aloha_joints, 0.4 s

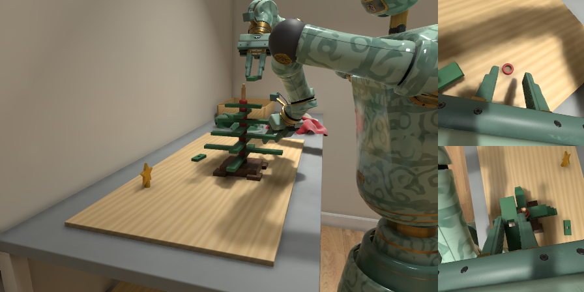R joints 130 38 -91 108 -82 78 -30, 471 -41 300, 10 53 -84, 98 -19 -1, 23. L joints 119 -10 -117 109 -151 52 79, 406 -192 71, 38 -57 -73, -83 -55 -1, 40. Torso joints 228. Base. Camera 467 888 341, 11 -96 -26, -99 -11 0
[2.083, -0.177, -2.045, 1.905, -2.643, 0.915, 1.377, 0.36, 2.264, 0.667, -1.588, 1.889, -1.434, 1.353, -0.521, 0.21, 0.228, 0.000, 0.000, 0.000]

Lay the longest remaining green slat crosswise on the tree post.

[2.073, -0.182, -2.049, 1.885, -2.641, 0.906, 1.370, 0.36, 2.260, 0.661, -1.590, 1.878, -1.436, 1.353, -0.524, 0.00, 0.228, 0.000, 0.000, 0.000]
